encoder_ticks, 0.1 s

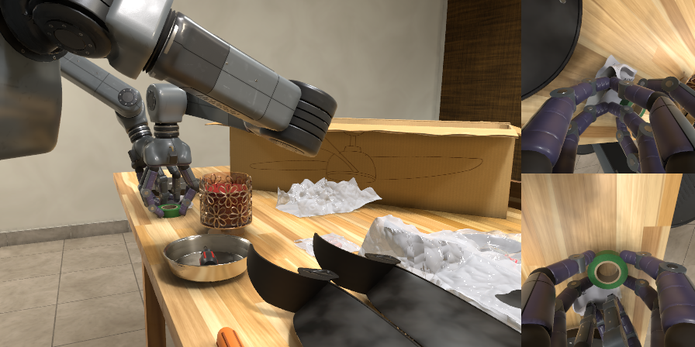R joints 55 41 -68 108 -116 95 105, 487 -53 17, 1 0 -100, -71 71 0, 35, tips 23 -27 175, 22 27 175, -22 31 175, -22 -32 175. L joints 111 34 -131 111 125 -35 119, 549 -5 19, -9 -48 -87, -32 -81 48, 0, tips 22 8 175, 22 -5 175, -22 -6 175, -22 7 175. Torso joints 540. Camera -379 -660 296, 91 38 -18, 39 -92 0
2673,2512,1277,3272,734,3130,3248,35,23,-27,175,22,27,175,-22,31,175,-22,-32,175,3310,2429,558,3309,3469,1650,3406,0,22,8,175,22,-5,175,-22,-6,175,-22,7,175,540

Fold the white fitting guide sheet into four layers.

2671,2512,1275,3269,732,3127,3247,19,22,-14,171,22,7,169,-22,9,169,-22,-10,169,3316,2426,551,3307,3463,1649,3415,0,22,-6,168,22,16,165,-22,13,165,-22,-13,165,540
